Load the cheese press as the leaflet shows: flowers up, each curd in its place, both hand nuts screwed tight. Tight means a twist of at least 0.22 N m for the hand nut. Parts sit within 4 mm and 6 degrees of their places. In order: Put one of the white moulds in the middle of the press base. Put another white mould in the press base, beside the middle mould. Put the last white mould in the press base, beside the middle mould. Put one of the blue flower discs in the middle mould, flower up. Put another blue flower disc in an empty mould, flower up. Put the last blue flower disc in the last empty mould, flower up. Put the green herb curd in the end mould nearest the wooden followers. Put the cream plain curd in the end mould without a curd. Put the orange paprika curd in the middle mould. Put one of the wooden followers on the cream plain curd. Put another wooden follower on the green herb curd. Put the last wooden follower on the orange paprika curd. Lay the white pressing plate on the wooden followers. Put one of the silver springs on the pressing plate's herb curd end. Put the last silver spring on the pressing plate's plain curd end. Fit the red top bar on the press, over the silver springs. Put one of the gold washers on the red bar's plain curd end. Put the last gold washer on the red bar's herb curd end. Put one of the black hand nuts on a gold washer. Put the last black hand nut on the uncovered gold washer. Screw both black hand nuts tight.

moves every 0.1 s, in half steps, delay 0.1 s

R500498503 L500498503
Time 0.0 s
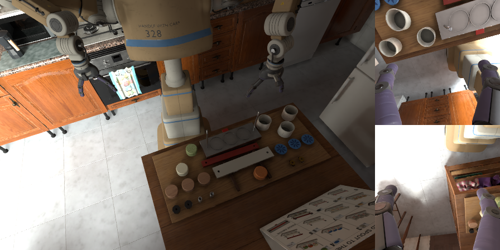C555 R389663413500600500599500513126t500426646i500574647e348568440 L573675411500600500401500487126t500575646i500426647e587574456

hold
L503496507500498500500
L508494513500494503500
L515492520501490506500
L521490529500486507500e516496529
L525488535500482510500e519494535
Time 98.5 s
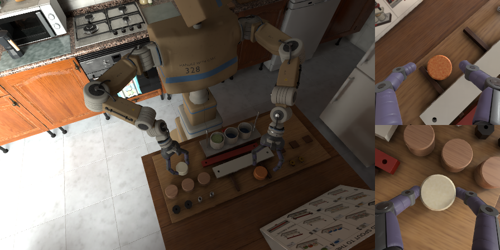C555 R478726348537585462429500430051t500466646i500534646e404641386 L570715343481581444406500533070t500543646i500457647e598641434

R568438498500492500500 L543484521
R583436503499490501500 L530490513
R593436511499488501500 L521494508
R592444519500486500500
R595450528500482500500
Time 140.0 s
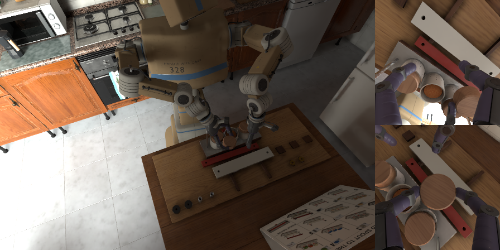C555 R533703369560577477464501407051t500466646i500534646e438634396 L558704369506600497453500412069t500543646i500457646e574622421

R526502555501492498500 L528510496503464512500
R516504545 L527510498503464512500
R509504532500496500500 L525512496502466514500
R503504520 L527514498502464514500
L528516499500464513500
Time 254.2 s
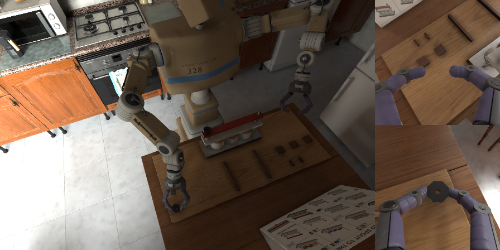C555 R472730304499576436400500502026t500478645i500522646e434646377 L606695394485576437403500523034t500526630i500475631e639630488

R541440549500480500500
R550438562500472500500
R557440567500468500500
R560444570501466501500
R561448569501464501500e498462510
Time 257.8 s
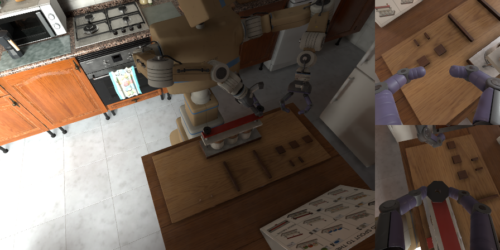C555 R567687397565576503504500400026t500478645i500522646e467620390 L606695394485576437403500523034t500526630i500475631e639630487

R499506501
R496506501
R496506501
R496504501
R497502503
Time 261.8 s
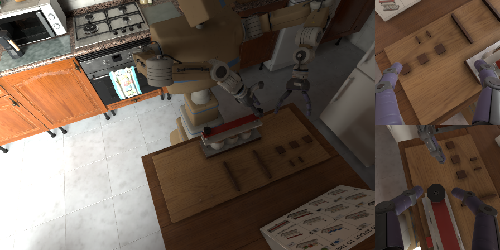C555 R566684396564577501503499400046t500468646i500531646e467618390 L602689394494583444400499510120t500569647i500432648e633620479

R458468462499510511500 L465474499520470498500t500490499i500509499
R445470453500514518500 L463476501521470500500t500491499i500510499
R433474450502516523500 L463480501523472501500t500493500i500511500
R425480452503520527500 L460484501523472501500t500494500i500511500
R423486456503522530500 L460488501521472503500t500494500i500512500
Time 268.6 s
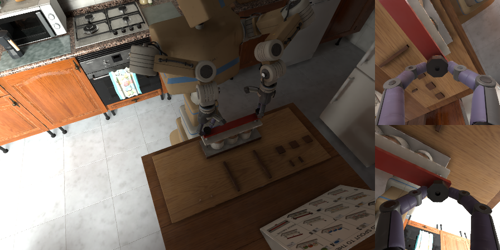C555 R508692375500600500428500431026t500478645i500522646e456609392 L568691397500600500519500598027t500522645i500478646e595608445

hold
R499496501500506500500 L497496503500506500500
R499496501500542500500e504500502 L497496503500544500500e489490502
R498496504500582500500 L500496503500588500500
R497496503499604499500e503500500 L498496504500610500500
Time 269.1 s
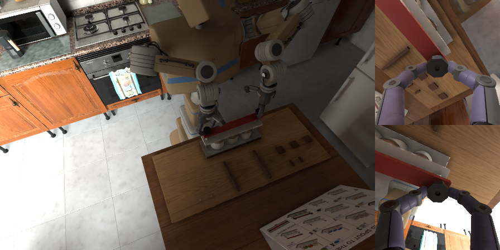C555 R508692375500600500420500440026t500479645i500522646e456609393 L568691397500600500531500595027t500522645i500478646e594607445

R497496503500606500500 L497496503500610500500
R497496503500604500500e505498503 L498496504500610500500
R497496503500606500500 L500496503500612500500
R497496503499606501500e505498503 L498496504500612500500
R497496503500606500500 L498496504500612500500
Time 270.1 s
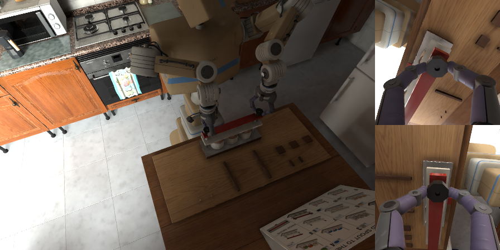C555 R508692375500600500481500598026t500478645i500522646e456609393 L568691397500600500563500422027t500522645i500478646e589601448

R498496504500606500500 L500496503500614500500e500504497
R497496505500606500500e506504500 L498496504499612501500e502506496
R498496504500606500500 L500496503500610500500e502506496
R498496504500606500500e506502500 L500496503500612500500e499504496
R498496504500604500500e505496503 L500496503500610500500e499504496
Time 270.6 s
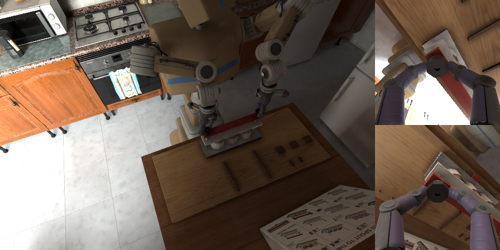C555 R508692375500600500571500571026t500478645i500522646e456609392 L568691397500600500465500406027t500522645i500478646e589602448

R498496504500606500500e506500500 L500496503499612501500
R498496504500604500500e504502499 L500496503499612501500e499502496
R498496504500606500500e504504499 L500496503499614499500
R498496504500604500500e504502502 L500496503500612500500e499504496
R498496504500606500500e504504499 L500496503500614500500e502508493
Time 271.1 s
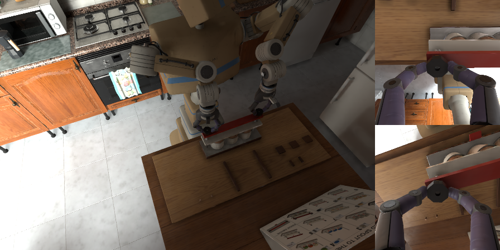C555 R508692375500600500600500492026t500479645i500522646e456609392 L568692397500600500404500471027t500522645i500478646e589601448

R498496504500604500500 L500498503500610500500
R498496504500590500500e503502500 L500496503500594500500
R498496504500570500500 L500496503500572500500
R500496503500540500500 L500496503500542500500
L500496503500516500500
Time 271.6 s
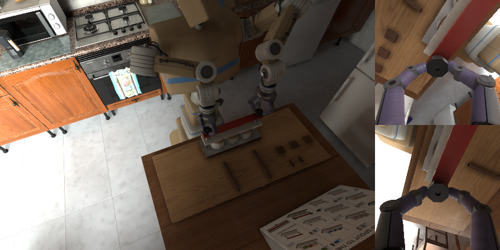C555 R508692375500600500557500418026t500479645i500522646e457610392 L568692397500600500420500560027t500522645i500478646e587600449

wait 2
Rt500519493i500473489 Lt500482493i500528488
Rt500507498i500490497 Lt500494498i500510497
Rt500499500i500501500 Lt500501500i500499500
Rt500497500i500503500 Lt500503500i500497500
R498498504t500496500i500505500 Lt500504500i500495500
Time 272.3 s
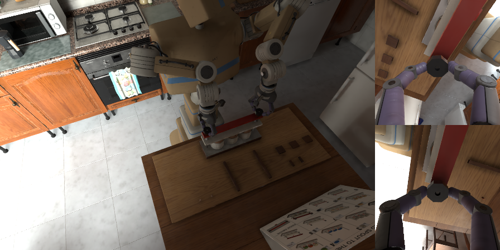C555 R508692375500600500556500417030t500477646i500524646e456610392 L568691397500600500422500562030t500524645i500477646e587600449

Rt500492500i500508500 Lt500508500i500492500
Ri500506500 Li500494500
Rt500496500 Lt500504500
R500498503500496500500 L500498503500496500500
R500498503500476500500 L500498503500474500500
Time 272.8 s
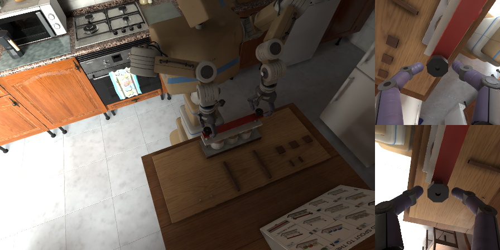C555 R508692375500600500557500418045t500469646i500531646e456610392 L568691397500600500421500561046t500532645i500469646e587600449

R500498503500448500500 L499498501500448500500
R497498503500422500500e504484513 L497498503500422500500
R497496503500404500500 L498498504499404499500
R500496503500398500500 L498498504499396499500
R500498503500394500500 L500498503500396500500
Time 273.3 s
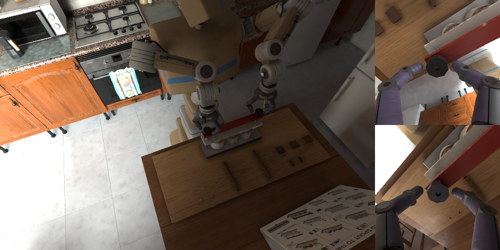C555 R508692375500600500597500475046t500469646i500531646e457606395 L568691397500600500400500493046t500531645i500469646e591603447

R499498501500394500500 L499498501500396500500
R499496501500396500500e506482519 L499496501500396500500
R497496503500396500500 L497496503500396500500
R498496504500392500500 L498498504500392500500
R500498503500396500500e504498504 L500498503499396499500
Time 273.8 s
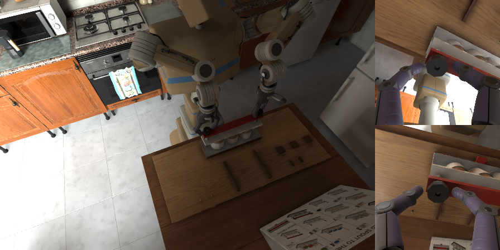C555 R508692375500600500575500566046t500469646i500531646e458602399 L568691397500600500449500414046t500531645i500469646e595608445

R500498503500396500500e502506496 L499498501500396500500e499508493
R499498501500394500500 L499498501500392500500
R499498501500392500500e503502497 L497498503500392500500e493500495
R498498504500394500500 L498498504500394500500
R498498504500394500500e504502499 L500498503500394500500e493500498
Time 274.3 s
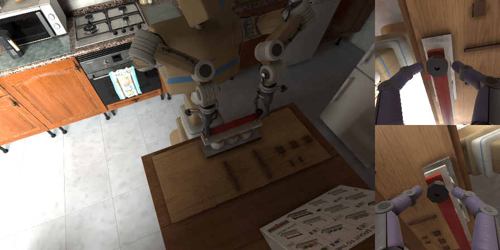C555 R508692375500600500487500599046t500469646i500531646e458601399 L568691397500600500542500409046t500531645i500469646e595609444

R499496501500396500500e502506496 L500498503500396500500
R499496501500394500500 L500496503500396500500e493498498
R500498503500396500500e504502499 L499498501500396500500
R500498503500394500500e503506495 L498498504500394500500e495500497
R499498501500394500500 L500498503500394500500
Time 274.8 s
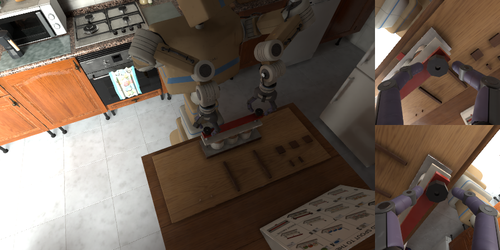C555 R508692375500600500416500554046t500469646i500531646e458601400 L568691397500600500596500474046t500531645i500469646e595609444

R497498503500394500500e501504499 L500498503500394500500e496502498
R498498504500396500500 L500498503500396500500e497502500
R500496503500392500500e502504496 L498496504500394500500e497500500
R500496503499396499500e500506494 L500496503500396500500e499500499
R499498501500394500500 L500498503500394500500e499502499
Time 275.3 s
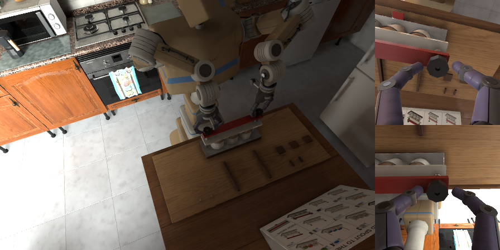C555 R508691375500600500408500462046t500469646i500531646e458601400 L568691397500600500577500564046t500531645i500469646e595609444

R497498503500392500500e504504499 L499498501500392500500e499502499
R500496503500398500500 L498498504499396501500e500502497
R500498503500412500500 L498498504500412500500
R499498501500430500500 L500498503500432500500
R499498501500462500500 L500498503500462500500
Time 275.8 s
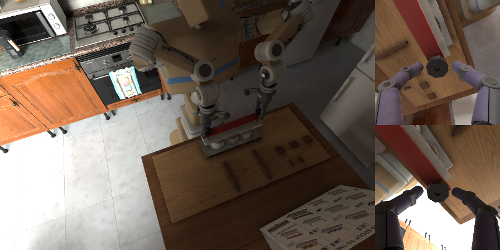C555 R508692375500600500472500404046t500469646i500531646e459600401 L568691397500600501498499600046t500531645i500469646e595609444

R497498503500488500500 L499498501500486500500
R497498503500498500500
hold
R500496503
Rt500506500i500495500 Lt500495500i500505500
Rt500512500i500489500 Lt500489500i500511500
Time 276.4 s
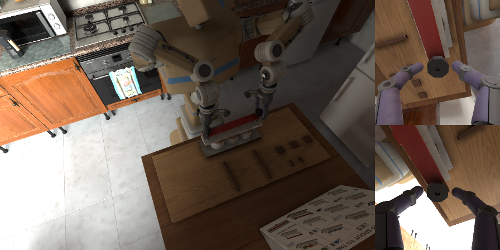C555 R508692375500600500483500401046t500469646i500531646e459600401 L568691397500600501487499599046t500531645i500469646e595610443

Rt500512500i500489500 Li500511500
Rt500501500i500496500 Lt500496500i500504500
Rt500506497i500491497 Lt500495498i500509497
Rt500516493i500477490 Lt500485494i500523490
Rt500525489i500465483 Lt500476490i500534483
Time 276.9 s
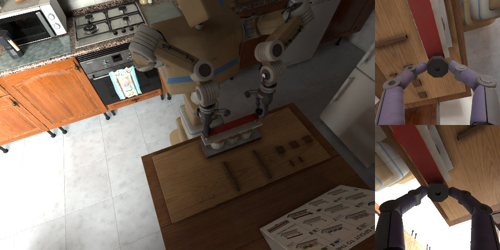C555 R508691375500600500483500401029t500477646i500523646e459600401 L568691397500600501487499599029t500524645i500478646e595610443

Ri500467484 Lt500477490
R497498503499504499500t500525489i500466484 L498496504499504499500t500475489i500534483
R499496501499526499500 L498496504500526500500
R499496501500552500500 L498496504500552500500
R499498501500578500500 L500496503500578500500t500476490e490486507
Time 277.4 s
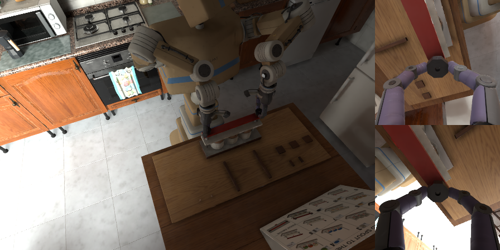C555 R508692375500600500470500404027t500479645i500522645e458600401 L568692397500600501500499600027t500522645i500479645e595610443

R499496501500598500500 L499496501500596500500
R499496501500604500500 L499496501500604500500
R499498501500606500500 L497496503500606500500
R497498503500606500500 L497496503500606500500e484482509
R497498503500606500500 L499496501500606500500
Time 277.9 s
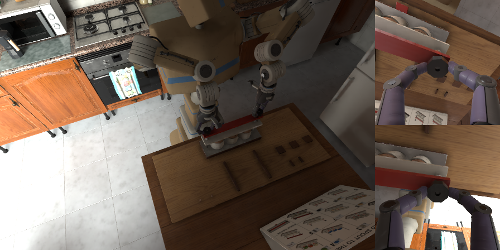C555 R508692375500600500404500472026t500479645i500522645e457605396 L568692397500600500583500556027t500522645i500479645e592605446

R497498503500606500500 L499496501500606500500
R497498503500604500500 L497496503500604500500
R497496503500606500500 L497496503500606500500
R497496503500606500500e506510495 L497496503499604501500
R497498503500604500500 L497496503499604501500e499500499
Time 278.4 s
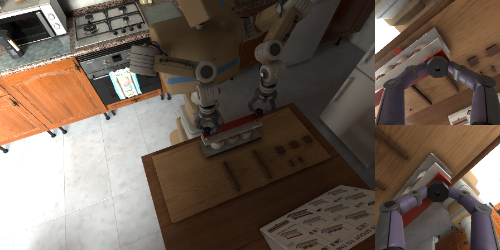C555 R508692375500600500423500564026t500479645i500522645e456609392 L568692397500600500593500462027t500522645i500479645e589601448

R497498503500604500500e508498503 L497496503500606500500
R497498503500606500500 L497496503500606500500e500506494
R497496503500606500500e507500502 L497496503500606500500e503508495
R497498503500606500500 L497496503500606500500
R497498503500608500500e506500500 L497496503499606499500e499502496
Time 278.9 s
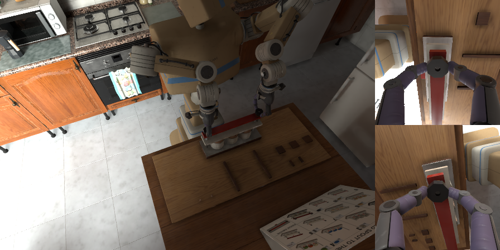C555 R508692375500600500509500600026t500479645i500522645e456609392 L568692397500600500521500402027t500522645i500479645e589601448

R497496503500606500500 L497496503500606500500
R498496504500606500500e505500503 L497496503500608500500e499504496
R498498504500604500500e501500501 L497496503500604500500e502506496
R498498504500608500500e504500502 L498496504500606500500
R498496504500608500500 L498496504500608500500e499504496
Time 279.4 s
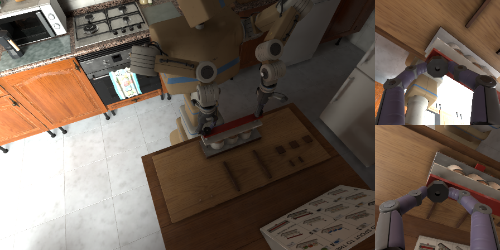C555 R508692375500600500587500549026t500479645i500522645e457609392 L568692397500600500432500427027t500522645i500479645e589601448

R498496504499606499500e501504499 L498496504500608500500
R498498504499606499500e501502499 L498496504500606500500e500506494
R498498504500606500500e504500502 L498496504500604500500e502508493
R498498504501608499500e504500502 L498498504500606500500
R498496504500604500500 L498496504500604500500
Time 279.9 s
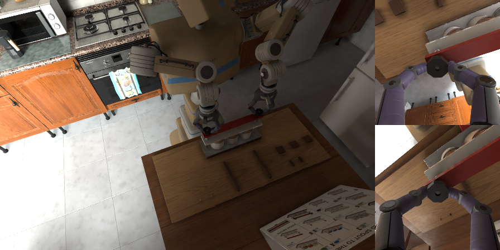C555 R508692375500600500593500464026t500479645i500522645e456609392 L568692397500600500400500505027t500522645i500479646e590602448

R500496503500588500500e504508496 L498496504500588500500
R500498503500570500500 L500496503500570500500
R500498503499540499500 L500496503500540500500
hold
R499496501500502500500
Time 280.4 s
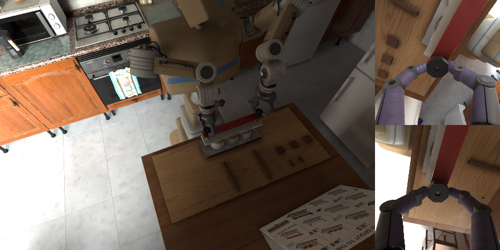C555 R508692375500600500556500417026t500479645i500522646e456610391 L568692397500600500422500562027t500522645i500478646e587599450

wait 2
Rt500519493i500473489 Lt500482493i500527489
Rt500506498i500490497 Lt500494498i500510497
Rt500499500i500501500 Lt500501500i500499500
Rt500497500i500503500 Lt500503500i500497500
Rt500496500i500505500 Lt500504500i500495500
Rt500492500i500507500 Lt500507500i500493500
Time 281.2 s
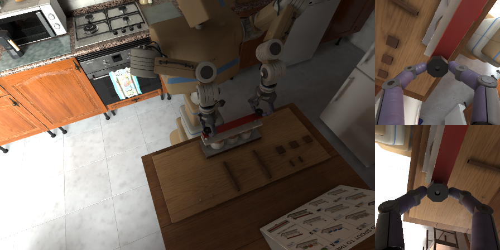C555 R508692375500600500555500417033t500475645i500525646e456610391 L568692397500600500421500562034t500525645i500475646e587599450

hold
Lt500504501
R498498504500496500500i500502501 L500498503500496500500
R498498504500474500500 L498498504500474500500
R500498503500448500500 L498498504500448500500
